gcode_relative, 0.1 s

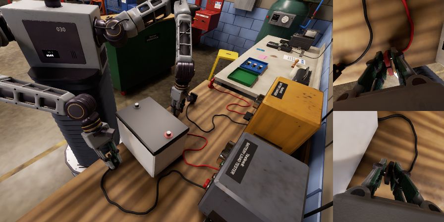R 565 282 53, 35 36 -87, 71 -70 0, 21. L 277 573 52, 0 -1 -100, 72 -69 0, 21. Camera 899 413 615, -73 12 -67, 9 99 8

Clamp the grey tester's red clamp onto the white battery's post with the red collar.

T1 G91 G1 X-5.4 Y-5.8 Z13.2 A0.0 B0.0 C0.0 S0.0
T2 G91 G1 X0.3 Y0.4 Z18.2 A0.1 B-0.2 C1.8 S0.0
